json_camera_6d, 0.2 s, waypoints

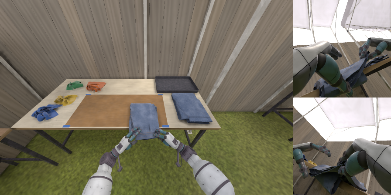R 74 284 746, -77 -10 63, -28 -83 -48, 0, tips 19 45 155, 33 64 155, 5 67 156. L -74 300 759, 69 -22 69, -22 85 49, 117, tips 22 11 153, 30 -126 155, 6 -127 154. Base. Head 0 42. Camera 1551, 0 -74 -67
{"right": {"position": [0.074, 0.284, 0.746], "rotation": [-0.570, 0.547, -0.613, -0.281, -0.831, -0.480], "gripper": 0.000, "thumb": [0.019, 0.045, 0.155], "index": [0.033, 0.064, 0.155], "middle": [0.005, 0.067, 0.156]}, "left": {"position": [-0.074, 0.300, 0.759], "rotation": [0.689, 0.487, -0.537, -0.218, 0.846, 0.487], "gripper": 0.117, "thumb": [0.022, 0.011, 0.153], "index": [0.030, -0.126, 0.155], "middle": [0.006, -0.127, 0.154]}, "base": [0.000, 0.000, 0.000], "head": [-0.001, 0.732]}

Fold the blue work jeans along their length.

{"right": {"position": [0.074, 0.283, 0.745], "rotation": [-0.570, 0.547, -0.613, -0.281, -0.831, -0.481], "gripper": 0.000, "thumb": [0.024, 0.078, 0.142], "index": [0.028, 0.044, 0.146], "middle": [0.006, 0.055, 0.150]}, "left": {"position": [-0.073, 0.304, 0.771], "rotation": [0.744, 0.449, -0.496, -0.185, 0.850, 0.493], "gripper": 0.117, "thumb": [0.022, 0.011, 0.152], "index": [0.029, -0.127, 0.154], "middle": [0.006, -0.127, 0.154]}, "base": [0.000, 0.000, 0.000], "head": [-0.001, 0.731]}
